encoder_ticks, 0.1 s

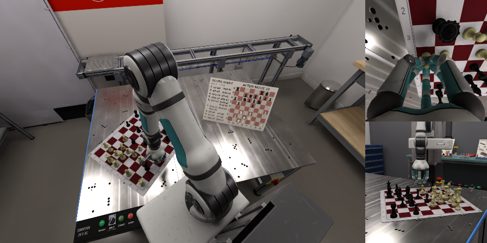R joints -4 36 134 -1 10 40, 411 22 48, 0 0 -100, 82 -58 0, 8, tips 0 -11 146, 12 -4 146, 7 10 147, -7 10 147, -11 -3 146. Torso joints 762. Base. Camera 4 143 902, 50 -36 -79, -58 -81 0
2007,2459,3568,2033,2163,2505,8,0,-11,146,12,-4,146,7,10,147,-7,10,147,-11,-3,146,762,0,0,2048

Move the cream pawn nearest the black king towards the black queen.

2007,2458,3570,2039,2162,2498,0,0,-1,141,-2,1,137,-2,-4,137,3,-4,137,4,1,137,762,0,0,2048
